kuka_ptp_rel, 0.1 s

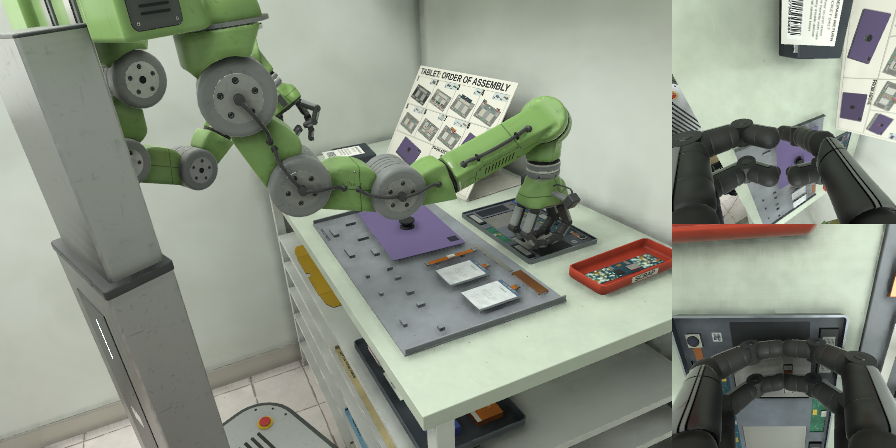R joints 28 24 37 47 126 137 -57, 549 -458 8, -1 -3 -100, -92 40 0, 0, tips 18 -6 130, 18 5 130, -18 5 129, -18 -6 130. L joints 4 -27 81 87 131 164 -95, 470 131 179, 35 -34 -87, 75 -45 48, 0, tips 0 0 147, 18 -11 108, -18 -11 108, -18 11 109. Torso joints 660. Base. Camera -306 -848 540, 58 68 -45, 72 -68 -12

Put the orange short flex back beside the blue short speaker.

R: PTP_REL {A1 0.00, A2 -0.40, A3 0.33, A4 0.19, A5 -0.17, A6 0.24, A7 -0.18}
R: GRIP(0.3)
R: SET_thumb({thumb_x 0.0, thumb_y -4.5, thumb_z 1.0})
R: SET_index({index_x 0.0, index_y 5.5, index_z 1.5})
R: SET_middle({middle_x 0.0, middle_y 5.5, middle_z 1.5})
R: SET_ring({ring_x 0.0, ring_y -5.5, ring_z 2.0})
